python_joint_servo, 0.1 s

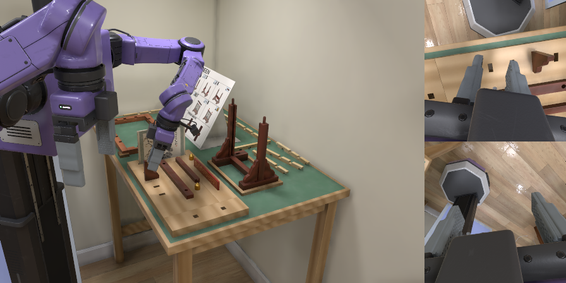R joints 170 90 42 122 -2 -159 106, 349 -385 367, 0 0 -100, 0 -100 0, 94. L joints 84 45 79 130 -58 -90 -50, 273 75 112, -32 -12 -94, -35 94 0, 34. Torso joints 848. Base. Camera 634 -862 653, -17 89 -43, 98 20 3
right.servo_j([2.972, 1.563, 0.732, 2.126, -0.033, -2.768, 1.846])
right.gripper.move(0.094)
left.servo_j([1.458, 0.782, 1.371, 2.273, -1.010, -1.566, -0.871])
left.gripper.move(0.034)
torso.move(0.848)
base.move(0.000, 0.000, 0.000)

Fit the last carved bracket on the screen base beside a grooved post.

right.servo_j([2.972, 1.549, 0.734, 2.121, -0.034, -2.755, 1.837])
left.servo_j([1.463, 0.792, 1.373, 2.280, -1.004, -1.568, -0.875])
base.move(0.000, 0.000, 0.081)
